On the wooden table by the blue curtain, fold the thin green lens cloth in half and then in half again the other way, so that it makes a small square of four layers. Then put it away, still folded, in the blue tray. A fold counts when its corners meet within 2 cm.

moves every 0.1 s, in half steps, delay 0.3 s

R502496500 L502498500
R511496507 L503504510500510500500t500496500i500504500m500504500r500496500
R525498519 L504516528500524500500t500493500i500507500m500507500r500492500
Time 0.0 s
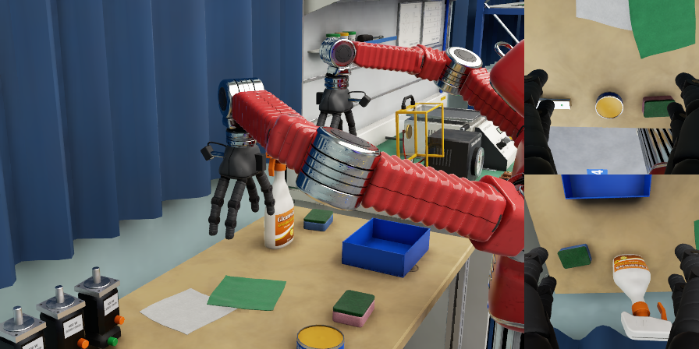C517 R542604645500600500448500415126t518426647i518574647m482574647r482426647e621558661 L486614541500600500552500585126t518574647i518426647m482426647r482574647e522568468

R541498535 L505530550500542500500t500490500i500510500m500510500r500490500
R555498547 L505542566500554500500t500489500i500511500m500511500r500490500
R561496552e561504532 L504550574500562502500t500491500i500511500m500511500r500490500
R564496554e564504530 L506554576502566502500t500493500i500511500m500511500r500489500
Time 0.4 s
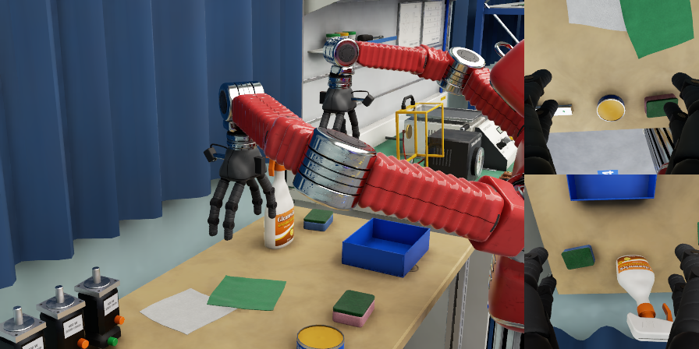C517 R545604648500600500448500415126t518426647i518574647m482574647r482426647e624559663 L486617545500600500562500578121t518569647i518431647m482431647r482568647e521569471

R563496552 L505556572502566500500t500495500i500511500m500511500r500489500
R564498554 L505562568500566500500t500495500i500511500m500511500r500489500
R562498554 L504564564500566502500t500494500i500511500m500511500r500489500
R564496554 L504568560502566502500t500493500i500511500m500511500r500489500e493532555
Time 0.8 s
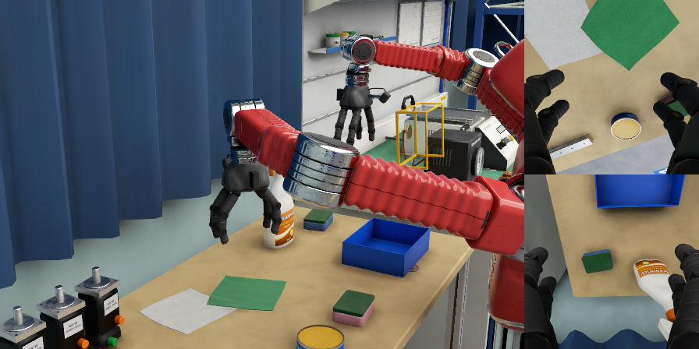C517 R558604660500600500448500415126t518426647i518574647m482574647r482426647e636560670 L487628561500600500591500541097t518557647i518445647m482445647r482556647e517573483

R563494552 L504560546502556500500t500492500i500512500m500512500r500489500
R561496550e556512513 L504544530502540500500t500491500i500512500m500512500r500488500
R564498554e558512511 L502526518502524500500t500491500i500512500m500512500r500488500
R564498554 Lt500491500i500512500m500512500r500488500
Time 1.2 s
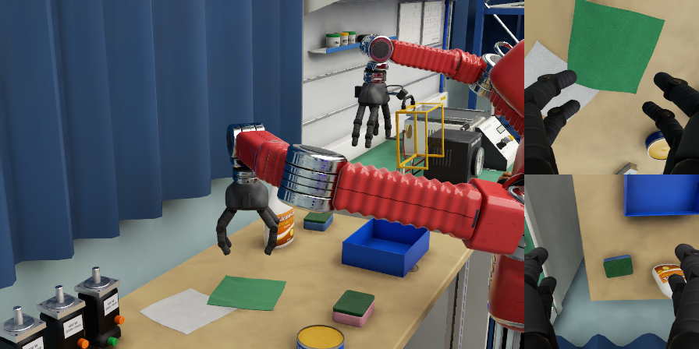C517 R571604672500600500448500415126t518426647i518574647m482574647r482426647e650564676 L487643575500600499600500493077t518550647i518457647m482457647r482543647e515580497

R556496545 L502498500500502502500t500491500i500512500m500512500r500488500
R538496531 Lt500490500i500512500m500512500r500488500
R522496517 Lt500490500i500506500m500506500r500494500
Lt500489500i500505500m500505500r500494500
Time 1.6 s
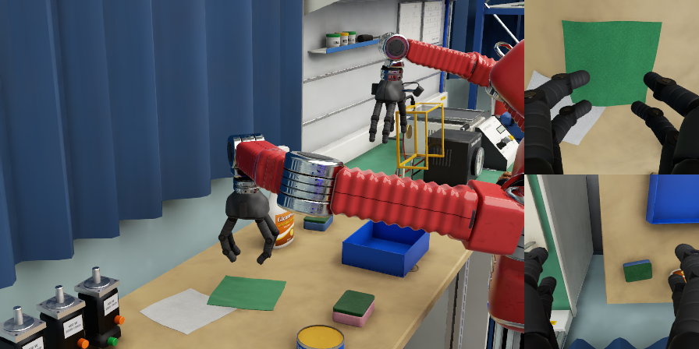C517 R585604684500600500448500415126t518426647i518574647m482574647r482426647e662567678 L487649578501600500598499478052t518539647i518471647m482471647r482529647e515584501

Lt500489500
Lt500497499i500503499m500503499r500497499
Lt500493498i500512496m500512496r500488496
R502498500 Lt500498500i500501500m500501500r500499500
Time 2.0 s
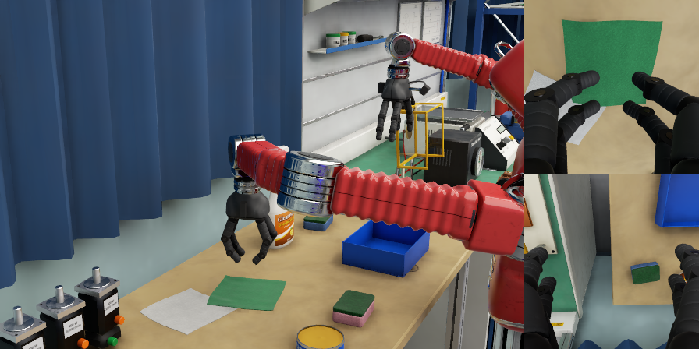C517 R589604687500600500448500415126t518426647i518574647m482574647r482426647e667569679 L487649578500600500598500478031t518526647i518480647m482480647r482520647e515584501

Lt500496501
R504496499 L502494498t500499500i500499501m500499501r500501501
L502492498t500498500i500497501m500497501r500503501
Lr500502500
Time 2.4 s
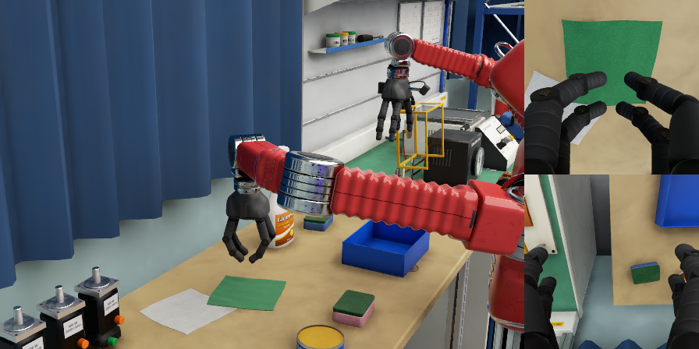C517 R589604687500600500448500415126t518426647i518574647m482574647r482426647e666569679 L487649578500600500598500478018t518520646i518486645m482486645r482514645e515584501

L502496500
Li500499500m500499500
L502502500
L502516500
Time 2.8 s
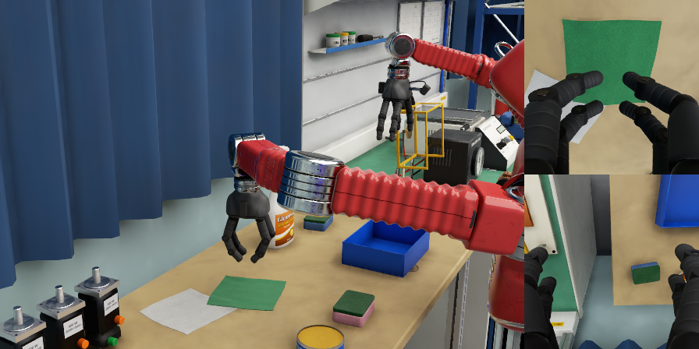C517 R589604687500600500448500415126t518426647i518574647m482574647r482426647e667569679 L487648578500600500598500478020t518518646i518482647m482482647r482518646e515583501

L502532500
L500548500
L500556500
L500554500
L502548498
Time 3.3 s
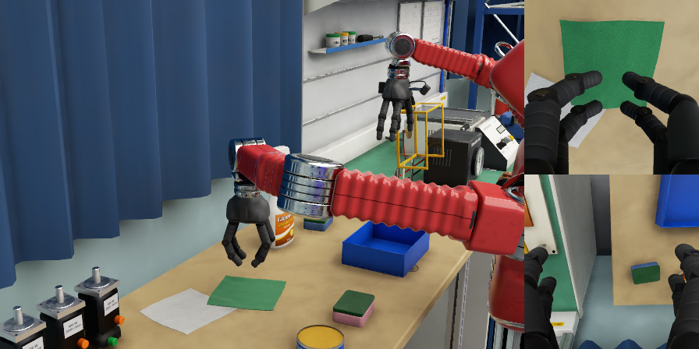C517 R589604687500600500448500415126t518426647i518574647m482574647r482426647e667569679 L487652578500600500598500478020t518518646i518482647m482482647r482518646e515585501

L502534498
L502524500
L502518500
L502514500
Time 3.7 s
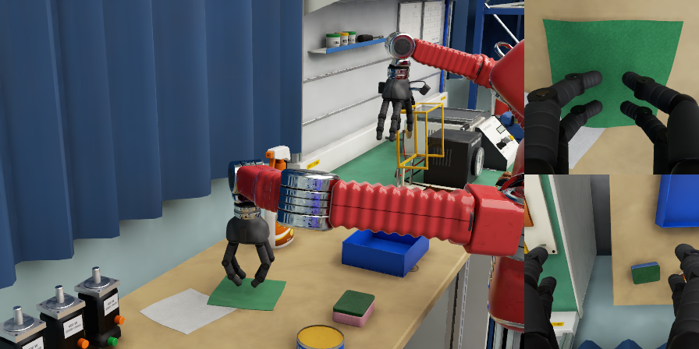C517 R589604687500600500448500415126t518426647i518574647m482574647r482426647e667569679 L487664578500600500598500478020t518518646i518482647m482482647r482518646e514591502

hold
L502502500
Lm500499500
Li500499500
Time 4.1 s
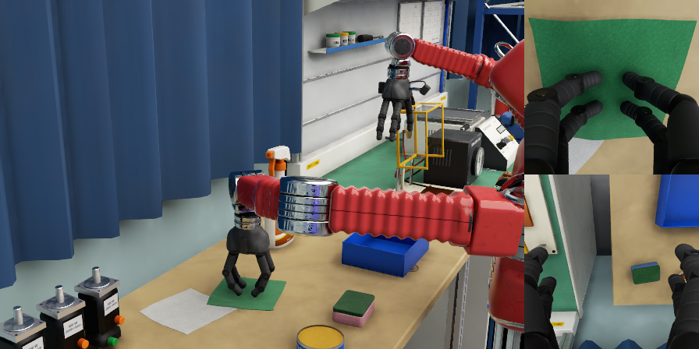C517 R589603687500600500448500415126t518426647i518574647m482574647r482426647e667569679 L487669578500600500598500478020t518518646i518483646m482483646r482518646e514594502

Lt500498500i500501500m500501500r500499500
Lt500496500i500504500m500504500r500496500
Lt500496500
L502502498t500496500i500504500m500504500r500496500
Lt500496500i500504500m500504500r500496500
Lt500496501i500504501m500504501r500496501
Lt500496501i500504501m500504501r500496501
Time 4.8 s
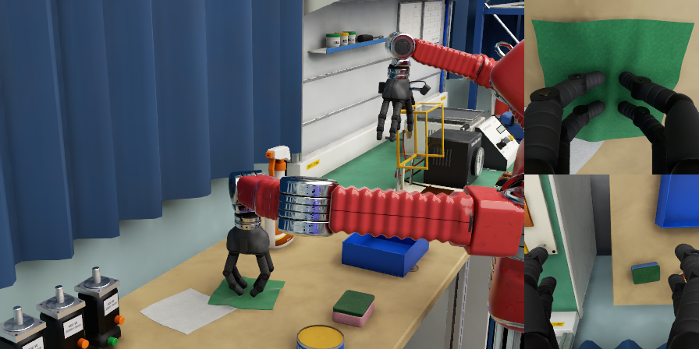C517 R589604687500600500448500415126t518426647i518574647m482574647r482426647e667569679 L487669579500600500598500478012t518514646i518486646m482486646r482515646e514594502

Lt500496500i500504500m500504500r500496500
Lt500495500i500505500m500505500r500495500
Lt500495500i500505500m500506500r500494500
Lt500495500i500505500
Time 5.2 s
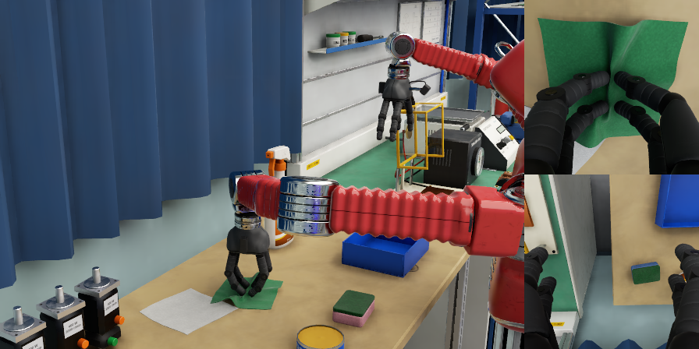C517 R589603687500600500448500415126t518426647i518574647m482574647r482426647e667569679 L487669578500600500598500478003t518509647i518490647m482490647r482511647e514594502

Lt500499499i500501499m500506499r500494499
Lm500507499r500493499
Lt500495498i500506498m500506498r500494498
Lt500492497i500510496m500510495r500490495
Lr500490495
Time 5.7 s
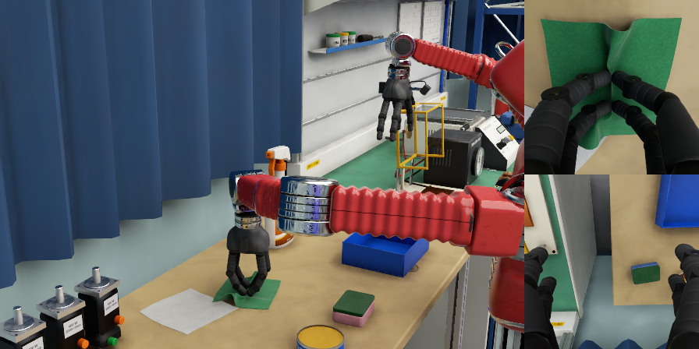C517 R589603687500600500448500415126t518426647i518574647m482574647r482426647e667569679 L487669578500600500598500478000t518507648i518492647m482493648r482508648e514594502

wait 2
L502498498
L502488498
L502474500503500510500
L502462500507500519500e501466476
L500458498508500527500
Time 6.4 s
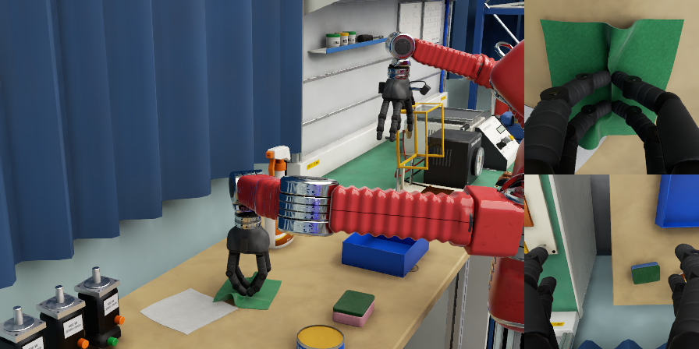C517 R589604687500600500448500415126t518426647i518574647m482574647r482426647e667569679 L487669578500600500598500478000t518507647i518492647m482493647r482508647e514594502

L498458498506500533500
L492460501507500535500
L486460504509500535500
L484466504508500533500
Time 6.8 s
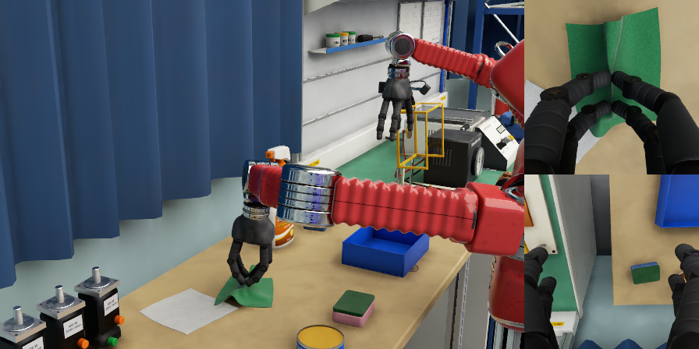C517 R589603687500600500448500415126t518426647i518574647m482574647r482426647e667569679 L487661578484599504596516479000t518507647i518492647m482493647r482507647e514588498

L484474504506500527500
L486482502505500522500
L490488501504500516500
L496494501
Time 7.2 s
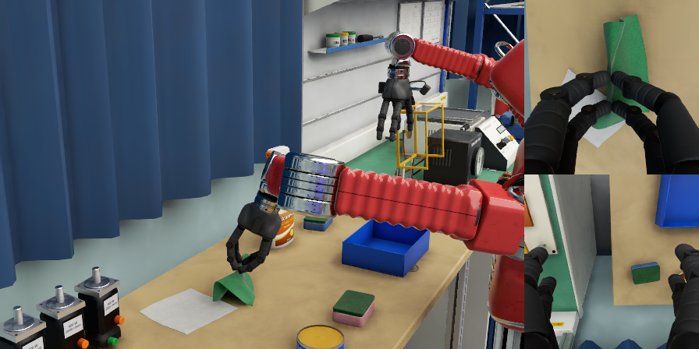C517 R589603687500600500448500415126t518426647i518574647m482574647r482426647e667569679 L483654579460591509589541480000t518506647i518491647m482493647r482507647e515582494

hold
hold
hold
hold
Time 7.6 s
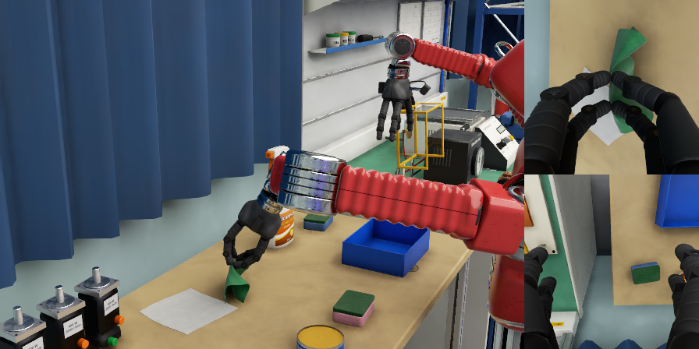C517 R589603687500600500448500415126t518426647i518574647m482574647r482426647e667569679 L480652580452587511585550481000t518506647i518491647m482493647r482507647e515581494

hold
hold
hold
hold
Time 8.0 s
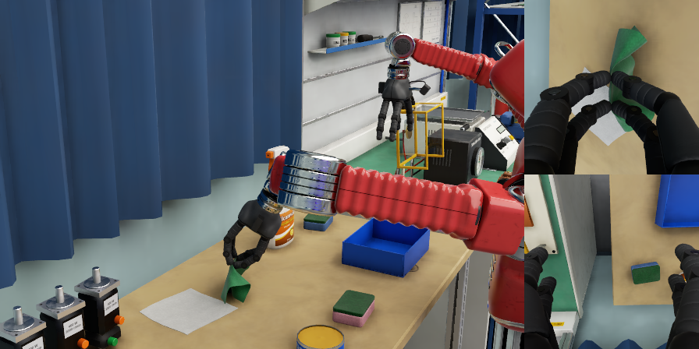C517 R589603687500600500448500415126t518426647i518574647m482574647r482426647e667569679 L480652580452587511585549481000t518506647i518491647m482493647r482507647e515581494

hold
hold
hold
L510502497501500504500
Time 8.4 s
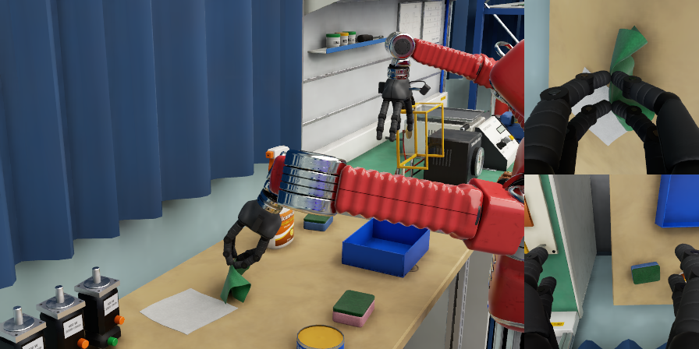C517 R589604687500600500448500415126t518426647i518574647m482574647r482426647e667569679 L480652580452587511585549481000t518506647i518491647m482493647r482507647e515581494

L519508493
L529514490501500504500
L535520491
L541524491500500498500
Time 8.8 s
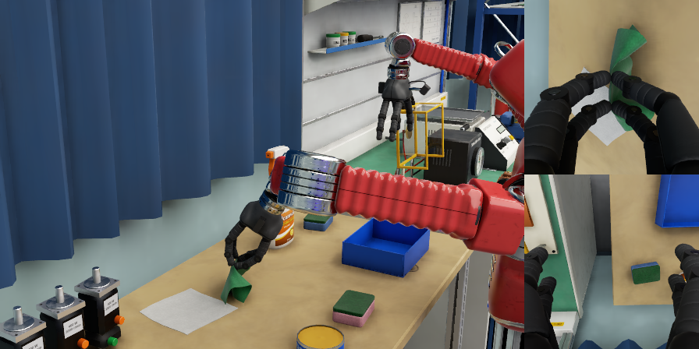C517 R589604687500600500448500415126t518426647i518574647m482574647r482426647e667569679 L482653580451586511584551481000t518506647i518491647m482493647r482507647e515581494

L543528490499500496500
L543528490499500494500
L541528489499500494500e498508500
L539526489497500494500e498506500
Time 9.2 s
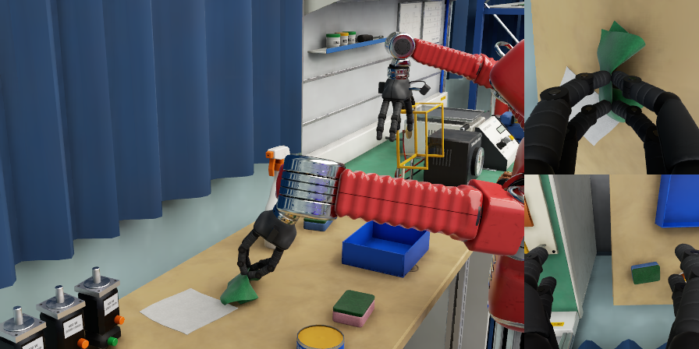C517 R589604687500600500448500415126t518426647i518574647m482574647r482426647e667569679 L489658578451586511584551481000t518506647i518491647m482493647r482507647e515583493

L537522491497500492500e499506504
L533516494499500492500
L529510494499500494500
L523506493499500496500
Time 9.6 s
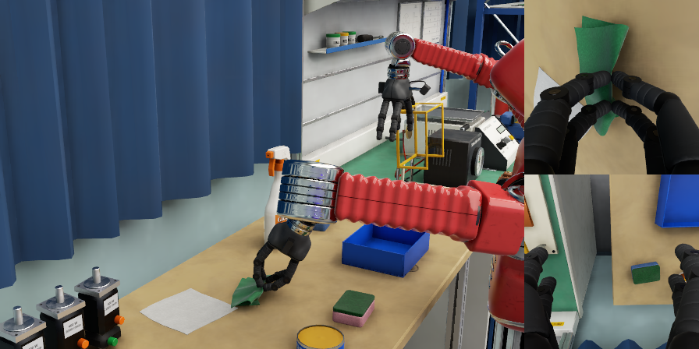C517 R589604687500600500448500415126t518426647i518574647m482574647r482426647e667569679 L498665576454588510586547481000t518506647i518491647m482493647r482507647e514585493

L518502496499500496500i500510496m500509496r500491496
Lt500498498i500504497m500503497r500497497
L504496499t500509499i500494499m500492499r500507499
Lt500516499i500487499m500485499r500515499
